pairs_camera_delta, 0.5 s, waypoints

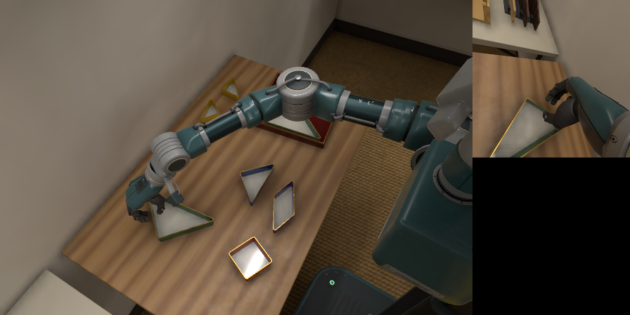R -219 145 924, 10 56 82, -94 32 -11, 21, tips 15 29 124, 24 65 125, 6 64 125, -10 40 66, -21 39 60. Camera 908, -3 -59 -81

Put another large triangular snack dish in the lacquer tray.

position x=-9 y=+18 z=+29 rotation rx=+1.9 ry=+4.2 rz=-3.1 thumb thumb_x=+0 thumb_y=+0 thumb_z=+0 index index_x=+0 index_y=+1 index_z=+0 middle middle_x=+0 middle_y=-1 middle_z=+0 ring ring_x=+0 ring_y=+0 ring_z=+0 little little_x=+0 little_y=+0 little_z=+0
